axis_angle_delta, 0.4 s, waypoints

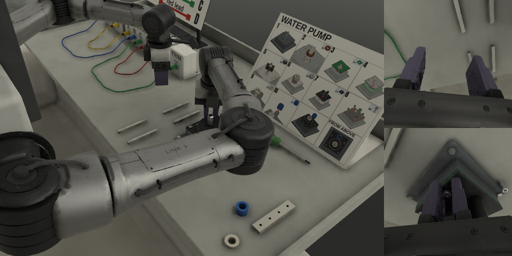R 569 14 63, -2 0 -100, 79 -62 -2, 14. L 517 193 124, -1 1 -100, -50 -87 0, 61. Base. Camera 31 -610 687, 47 62 -64, 80 -59 1

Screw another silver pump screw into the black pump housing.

right position: -0.7 1.7 -0.1; rotation: -0.23 -0.93 -0.27 1.1; gripper: 1.2
left position: 0.3 0.0 0.1; rotation: 0.06 -1.00 0.00 0.1
base: 0.0 0.0 -0.1
